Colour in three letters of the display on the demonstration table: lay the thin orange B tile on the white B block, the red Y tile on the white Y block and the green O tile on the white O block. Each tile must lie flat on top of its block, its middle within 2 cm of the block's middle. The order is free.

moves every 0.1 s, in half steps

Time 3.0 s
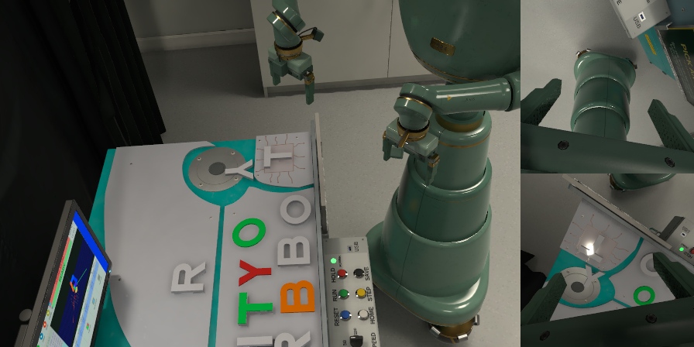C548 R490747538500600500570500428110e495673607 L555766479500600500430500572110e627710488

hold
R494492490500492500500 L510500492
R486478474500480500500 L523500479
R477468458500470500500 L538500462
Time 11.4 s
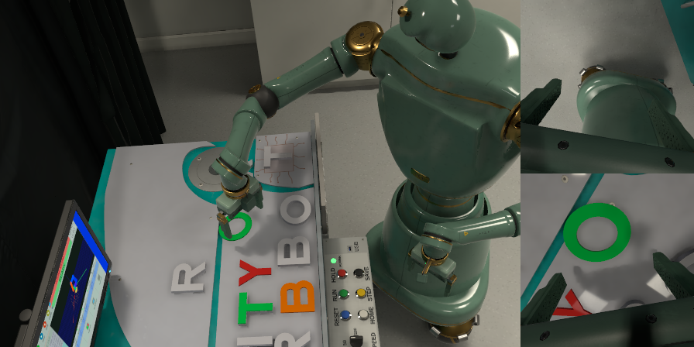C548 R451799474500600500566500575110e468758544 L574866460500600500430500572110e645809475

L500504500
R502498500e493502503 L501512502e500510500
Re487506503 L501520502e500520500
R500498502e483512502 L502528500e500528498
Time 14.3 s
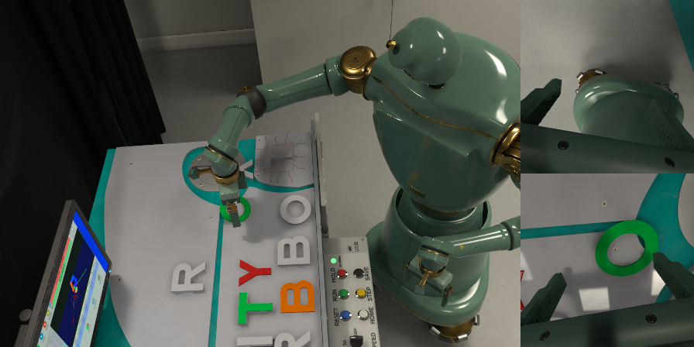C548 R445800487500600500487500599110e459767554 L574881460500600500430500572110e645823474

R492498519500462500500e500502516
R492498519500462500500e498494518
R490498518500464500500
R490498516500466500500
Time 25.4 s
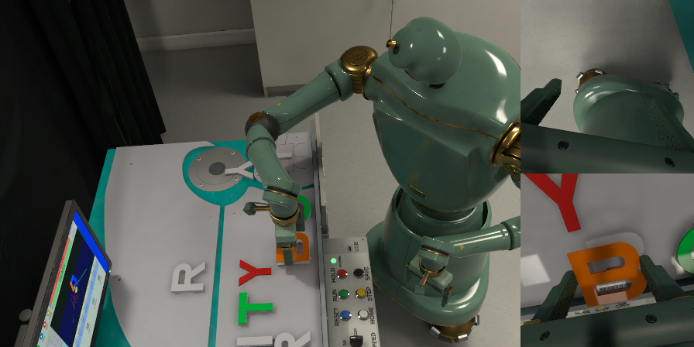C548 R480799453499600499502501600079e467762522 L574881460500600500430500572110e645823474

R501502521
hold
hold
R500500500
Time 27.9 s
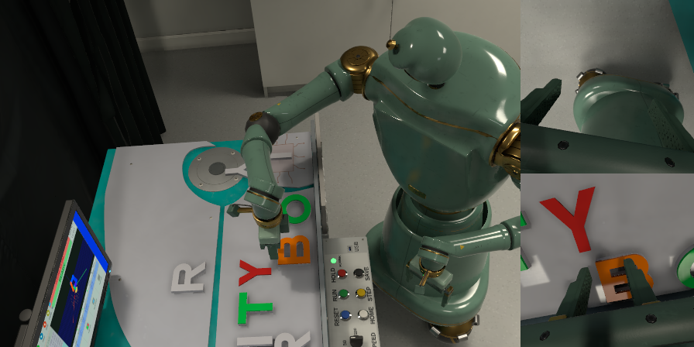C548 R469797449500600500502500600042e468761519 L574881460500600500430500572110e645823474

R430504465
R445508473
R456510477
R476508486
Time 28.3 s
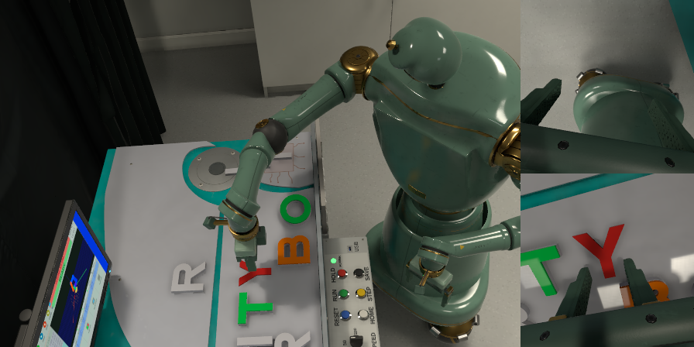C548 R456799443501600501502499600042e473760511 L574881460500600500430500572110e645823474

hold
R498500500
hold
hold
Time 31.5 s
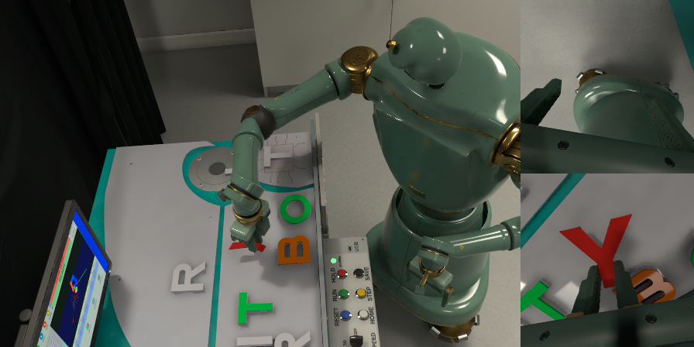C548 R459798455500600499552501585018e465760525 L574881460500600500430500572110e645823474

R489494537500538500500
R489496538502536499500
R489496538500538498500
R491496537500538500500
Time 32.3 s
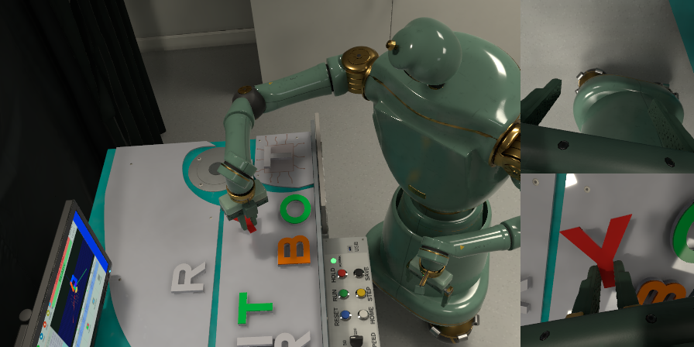C548 R454798471499600499590501544018e459756541 L574881460500600500430500572110e645823474

R491498539500538498500e493490537
R493498539500538500500e493492537
R491498539500536500500
R493498539500536500500
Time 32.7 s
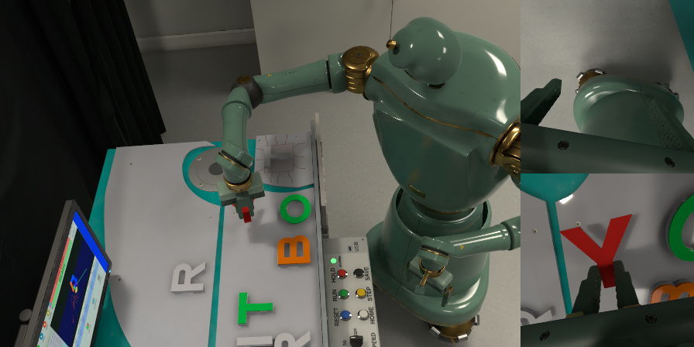C548 R453797479500600499598500518018e458754550 L574881460500600500430500572110e645823474

R493500537502538500500
R493500537502538500500
R491500539500538498500
R491498539500538498500
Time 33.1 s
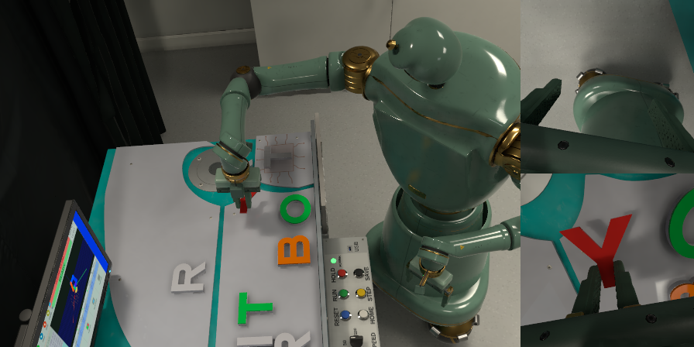C548 R451798486500600500600500494018e457752558 L574881460500600500430500572110e645823474

R491498537500538500500
R492500535500538500500
R491500539500538500500
R491498539500536500500
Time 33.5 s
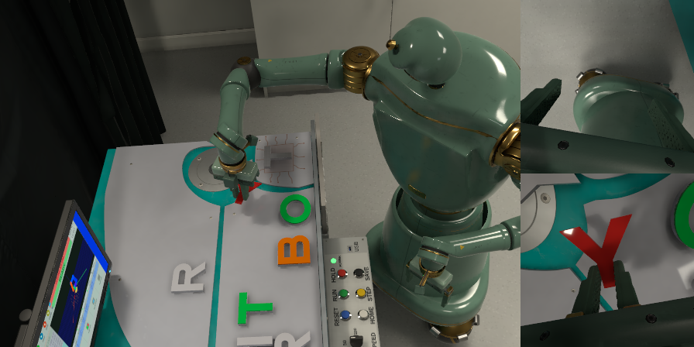C548 R449798495500600500593500462018e458751566 L574881460500600500430500572110e645823474

R491500539500536500500
R491500539500538500500
R489500538500538500500
R491500537500538498500
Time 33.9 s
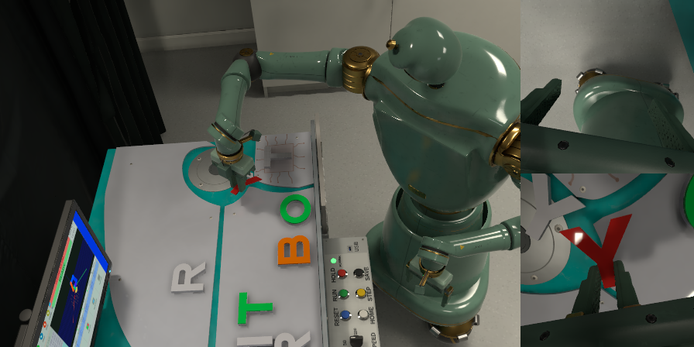C548 R447798503500600500579500438018e459750574 L574881460500600500430500572110e645823474

R491502537500536498500
R491500539502536500500
R491500539502538500500
R493500537500538500500
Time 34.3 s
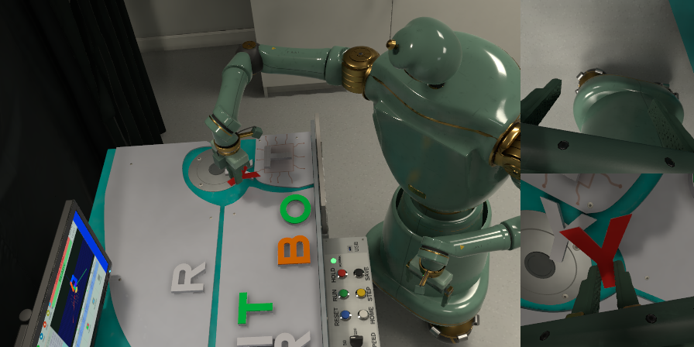C548 R445798511500600500559500419018e461749580 L574881460500600500430500572110e645823474

R491502537500538500500
R491502537500538500500
R491502537500538500500
R491500537500536500500
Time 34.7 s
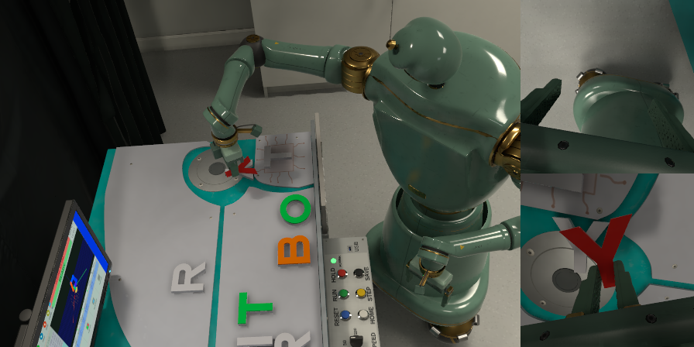C548 R443799519500600500534500406018e463749587 L574881460500600500430500572110e645823474

R491502539500538500500
R491504539500538500500
R491504539500536500500
R493502529500528500500
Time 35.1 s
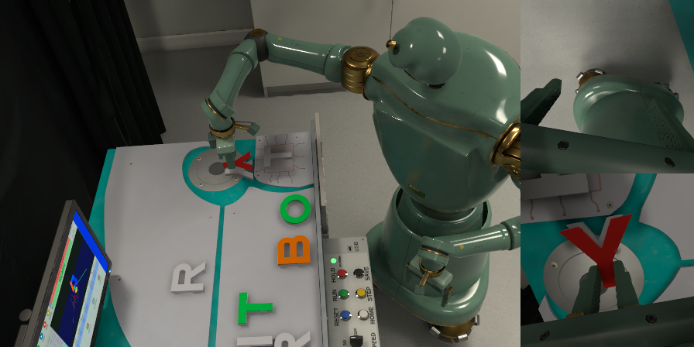C548 R441800527500600500507500400018e466749594 L574881460500600500430500572110e645823474

hold
R500500502502504500500
hold
hold
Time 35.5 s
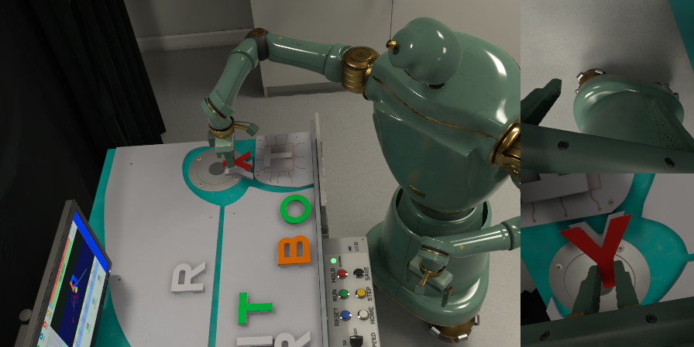C548 R440800528500600501503501400018e467749595 L574881460500600500430500572110e645823474

hold
R502512500
R502526500
R502532500
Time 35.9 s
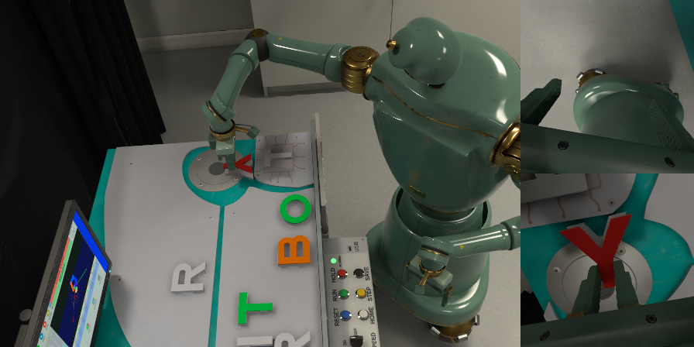C548 R440804528500600501504501400018e467749595 L574881460500600500430500572110e645823474

R502528500
R502522500
R502516500
hold
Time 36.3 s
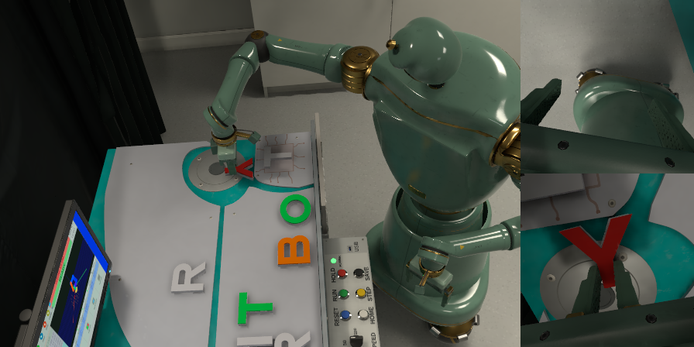C548 R441808528500600501504501400018e467751595 L574881460500600500430500572110e645823474

hold
hold
R500502500
R500504500500500500516
hold
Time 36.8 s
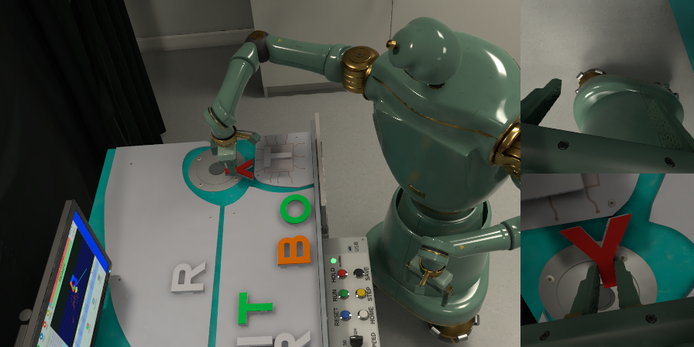C548 R441809528500600501504501400034e467751595 L574881460500600500430500572110e645823474

hold
hold
R502496500
R504480501
R508458500500500500540
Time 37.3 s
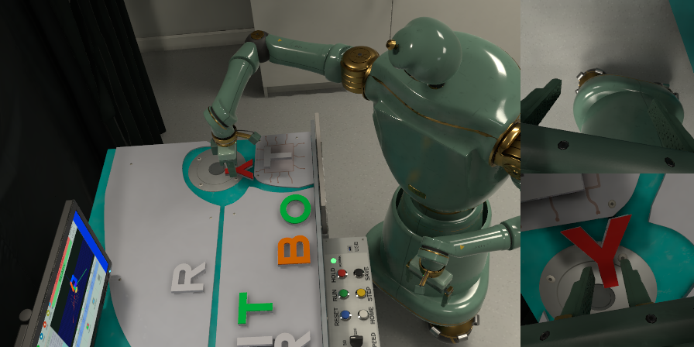C548 R441808528500600501504501400034e467750595 L574881460500600500430500572110e645823474

R514436503500500500540
R523422507500500500540
R540420515500500500536
R553428519
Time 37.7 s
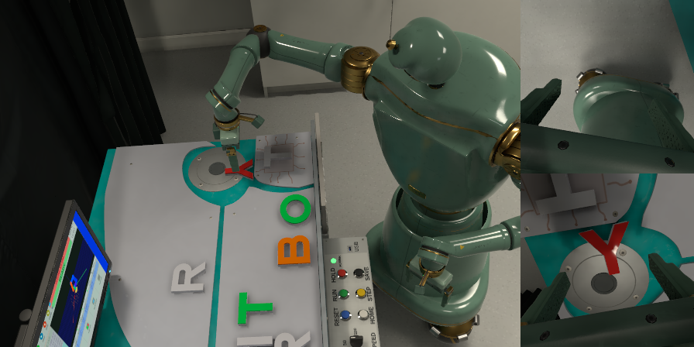C548 R445794529500600500504500400100e468747598 L574881460500600500430500572110e645823474

R553446519
R543464516
R526482510
hold
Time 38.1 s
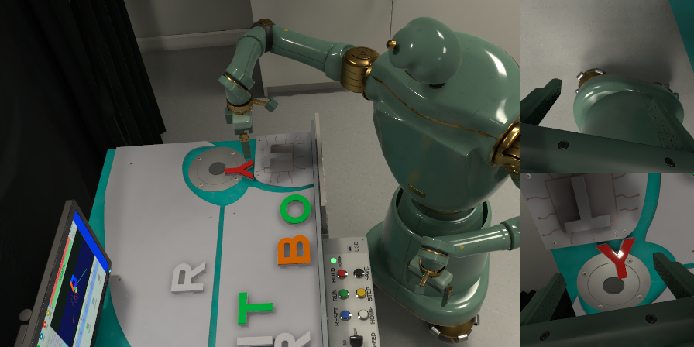C548 R455784533499600500504500400110e471746601 L574881460500600500430500572110e645823474

R502498500
hold
hold
hold
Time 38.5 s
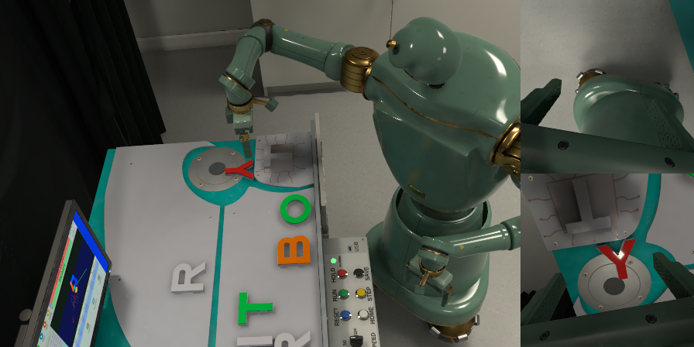C548 R455784533500600500504500400110e471746601 L574881460500600500430500572110e645823474

hold
hold
hold
hold
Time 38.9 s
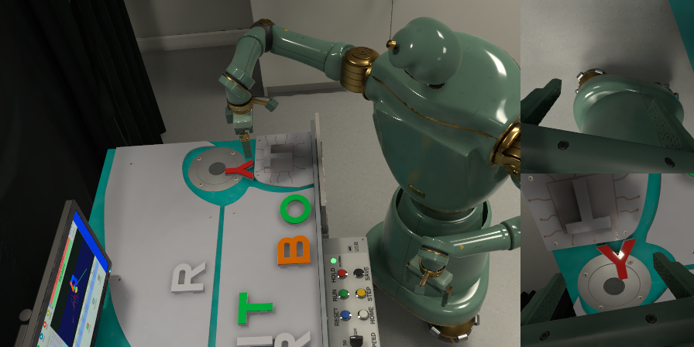C548 R455784533500600500504500400110e471746601 L574881460500600500430500572110e645823474

hold
hold
hold
hold
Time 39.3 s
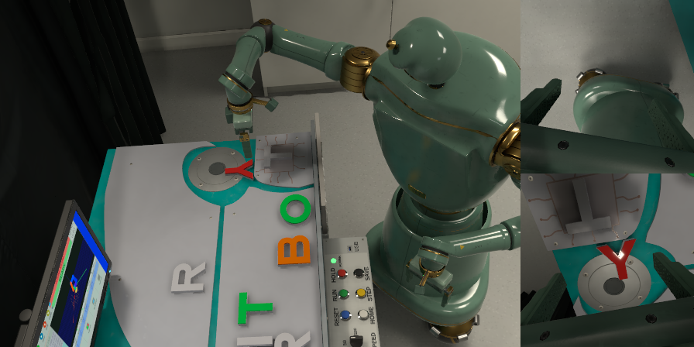C548 R455784533500600500504500400110e471746601 L574881460500600500430500572110e645823474

done
